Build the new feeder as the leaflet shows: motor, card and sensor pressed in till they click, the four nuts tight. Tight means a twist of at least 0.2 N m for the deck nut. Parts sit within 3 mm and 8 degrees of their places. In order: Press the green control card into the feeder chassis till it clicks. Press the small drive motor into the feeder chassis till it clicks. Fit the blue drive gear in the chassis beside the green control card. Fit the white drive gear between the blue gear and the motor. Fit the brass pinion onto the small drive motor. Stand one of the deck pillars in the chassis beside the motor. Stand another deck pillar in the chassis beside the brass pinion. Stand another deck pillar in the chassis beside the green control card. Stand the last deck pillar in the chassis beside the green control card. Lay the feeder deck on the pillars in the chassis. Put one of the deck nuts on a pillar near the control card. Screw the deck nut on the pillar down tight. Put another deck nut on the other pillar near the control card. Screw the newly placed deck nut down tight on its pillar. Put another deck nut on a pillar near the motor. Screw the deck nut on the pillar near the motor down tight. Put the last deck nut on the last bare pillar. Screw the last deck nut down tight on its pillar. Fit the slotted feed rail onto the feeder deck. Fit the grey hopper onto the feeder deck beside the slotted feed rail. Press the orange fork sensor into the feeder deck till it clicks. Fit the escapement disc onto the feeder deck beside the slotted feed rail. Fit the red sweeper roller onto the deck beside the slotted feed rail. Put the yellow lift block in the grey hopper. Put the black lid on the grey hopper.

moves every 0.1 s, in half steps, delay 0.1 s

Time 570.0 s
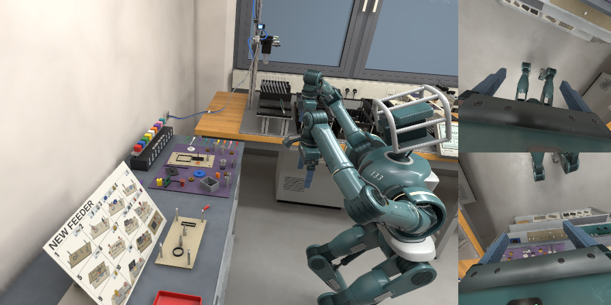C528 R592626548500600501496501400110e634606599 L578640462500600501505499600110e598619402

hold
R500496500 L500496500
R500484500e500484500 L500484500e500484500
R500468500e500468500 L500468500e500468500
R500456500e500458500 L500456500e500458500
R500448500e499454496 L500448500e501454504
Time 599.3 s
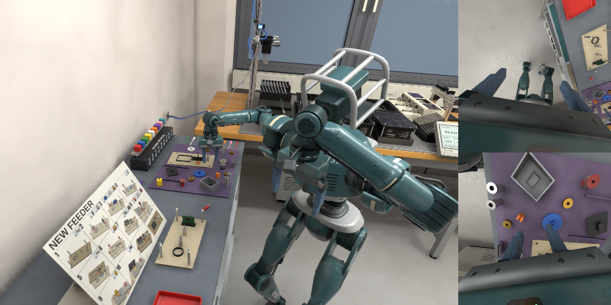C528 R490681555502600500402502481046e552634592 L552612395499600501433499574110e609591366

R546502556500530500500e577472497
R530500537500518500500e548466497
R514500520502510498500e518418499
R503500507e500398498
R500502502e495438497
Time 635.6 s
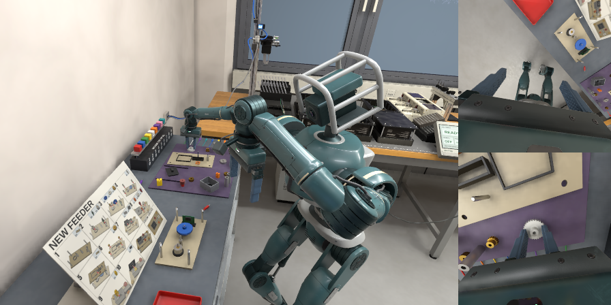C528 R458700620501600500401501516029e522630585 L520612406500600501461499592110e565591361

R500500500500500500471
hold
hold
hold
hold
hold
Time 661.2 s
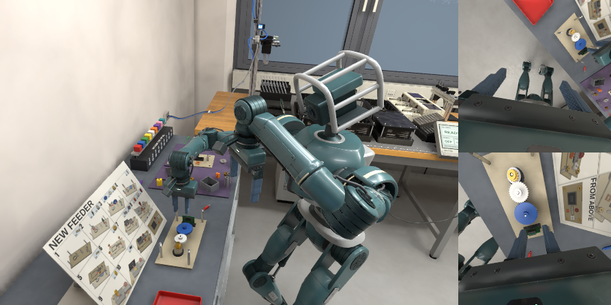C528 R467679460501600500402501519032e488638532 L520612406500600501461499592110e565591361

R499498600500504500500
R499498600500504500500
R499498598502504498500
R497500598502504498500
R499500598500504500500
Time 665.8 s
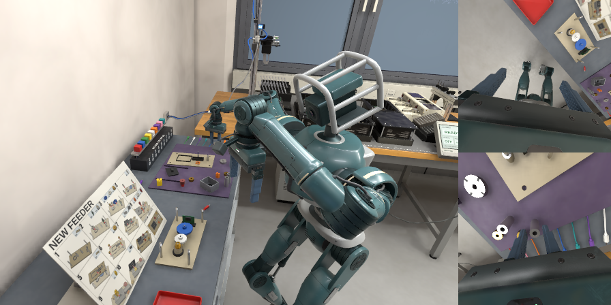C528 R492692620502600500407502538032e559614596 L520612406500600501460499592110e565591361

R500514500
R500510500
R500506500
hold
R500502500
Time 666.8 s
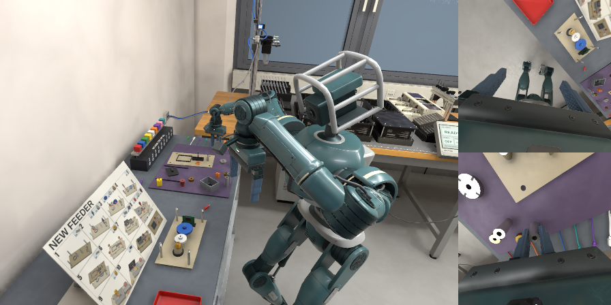C528 R492695620502600500407502538019e558614596 L520612406500600501461499592110e565591361

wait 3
R500488500
R500474500
R500454500
R500434500
R499418494e516488499
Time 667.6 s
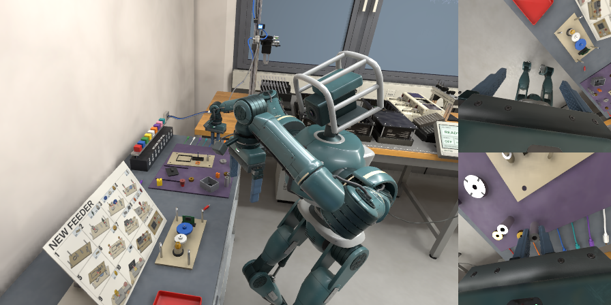C528 R492690620502600500407501538019e559613596 L520612406500600501461499592110e565591361

R495414483
R487440452500498500500
R479470423
R474490407500496500500
R473498403498496500500
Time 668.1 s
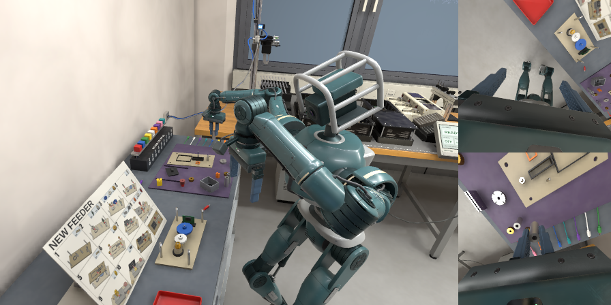C528 R490673611502600501407501537019e562609595 L520612406500600501461499592110e565591361

R473500405498496500500
R473498403e472512501
R473498405500496498500
R471498406498496500500
R473500405
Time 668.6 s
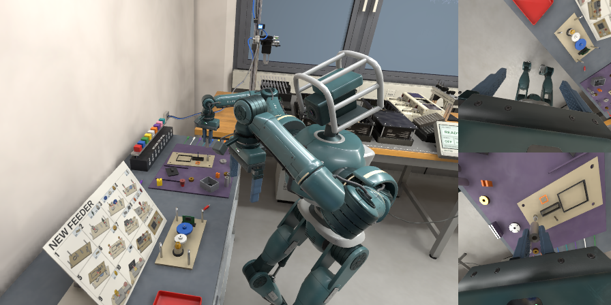C528 R482672585502600500406502533019e556611595 L520612406500600501461499592110e565591361

R473498403500498500500
R473498405500496500500
R473500405
R473500403498496500500
R473498405500496500500
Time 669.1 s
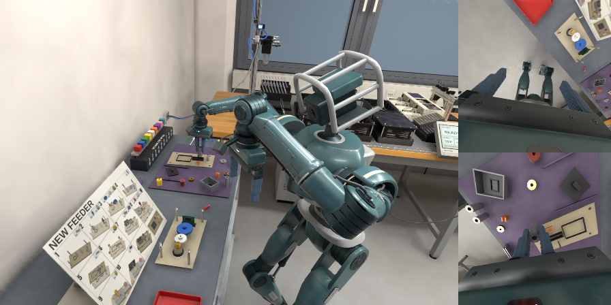C528 R475672559502600500405501531019e542616593 L520612406500600501461499592110e565591361

R475498405500496500500
R477498405
R479498404500496500500
R479498404
R479498404498496500500e428530445
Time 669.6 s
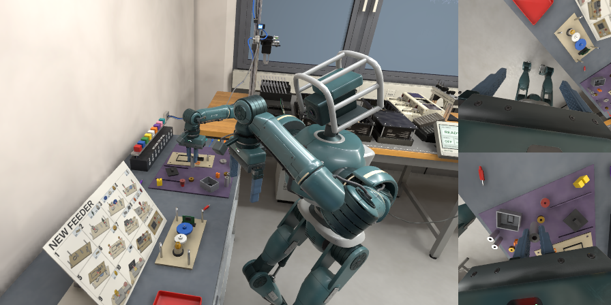C528 R468671533502600500404502528019e522627585 L520612406500600501461499592110e565591361

R479498404
R482498406500496500500
R483500403500496500500
R485500401
R487500401500496500500e449504424
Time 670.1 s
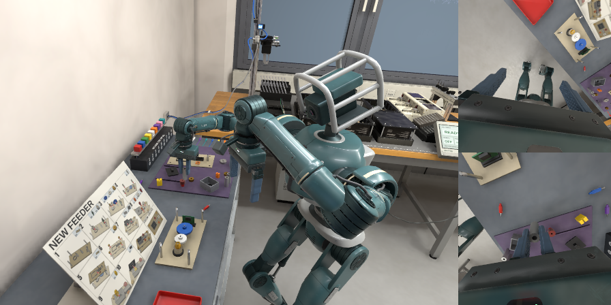C528 R463671507502600500403502524019e503635568 L520612406500600501461499592110e565591361

R489500400e453492424
R489500402498496502500e459484426
R489502402498496502500e465484425
R489500404e468488419
R491500404500496500500
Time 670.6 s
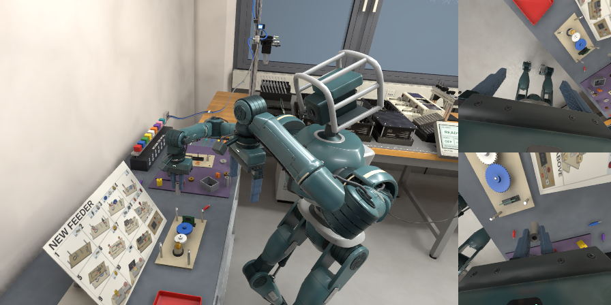C528 R460671480502600500402502521019e491633547 L520612406500600501461499592110e565591360

R493500402
R491500402498496500500
R491502404498496500500
R491502402500496502500
R489502404500496502500
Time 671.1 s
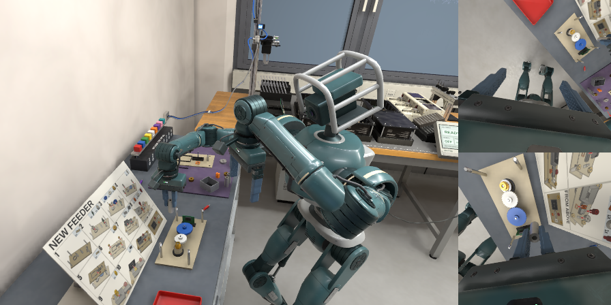C528 R457671454502600500402502518019e486632522 L520612406500600501461499592110e565591361

R490502408
R490502418498498500500
R491508432
R492512451498498502500
R493514465
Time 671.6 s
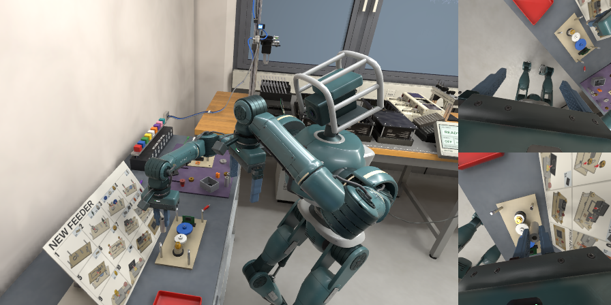C528 R455672431502600500401502516019e488629497 L520612406500600501461499592110e565591361

R493512475
R497510484500500500500
R498506492
hold
hold
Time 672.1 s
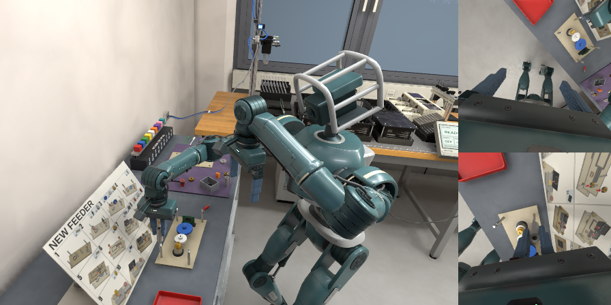C528 R454675425501600500401501515019e491629490 L520612406500600501461499592110e565591361

hold
hold
R500500500
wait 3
R500500498
R502502498
R502504498
R502506498
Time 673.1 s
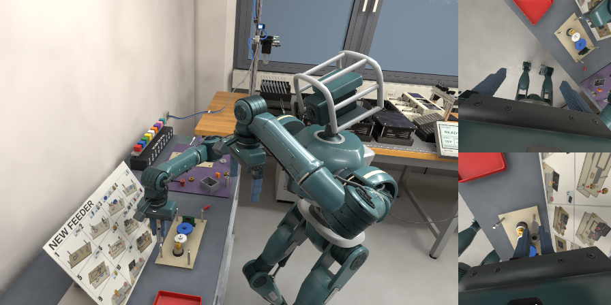C528 R454676424502600500401501515019e491629490 L520612406500600501461499592110e565591361

R502506498
R500506498
R500504500
R500504500
R500506500
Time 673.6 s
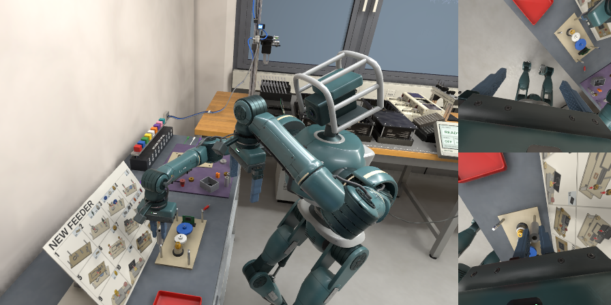C528 R454677424502600500401501515019e491630489 L520612406500600501461499592110e565591361

R500508500
R500508500
R500508500
R500510500
R500510500
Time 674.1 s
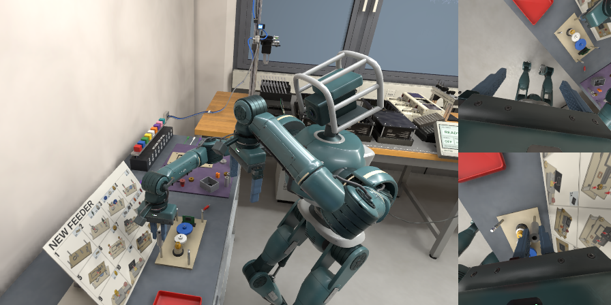C528 R454679424502600500401501515019e491630489 L520612406500600501461499592110e565591361

R500510500
R500510500
R500510502
R500510500
R500510500
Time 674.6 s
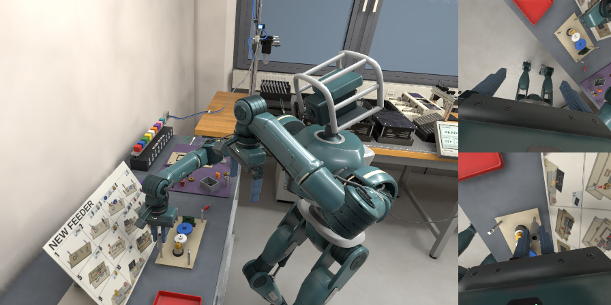C528 R454682424502600500401502515019e491632490 L520612406500600501461499592110e565591361

R500510500
R500510500
R500510500
R502512500
R502512500
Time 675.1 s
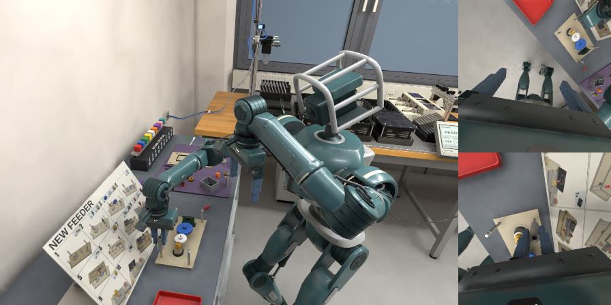C528 R454685424502600500401502515019e492633490 L520612406500600501461499592110e565591361

R500510500
R500508500
R500510500
R500510500
R498510500
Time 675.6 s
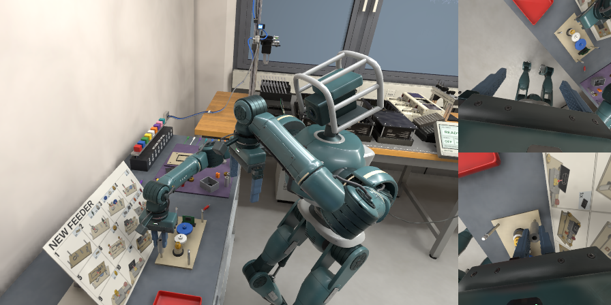C528 R454688424502600500401502515019e492635490 L520612406500600501461499592110e565591361

R498510500
R500510500
R502510500
R502510500
R500512500
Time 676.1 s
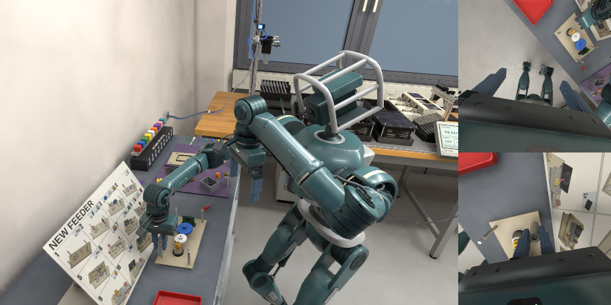C528 R454691424501600500401501515019e492636489 L520612406500600501461499592110e565591361

R500512500
R500510500
R500508500
R500510500
R500510500
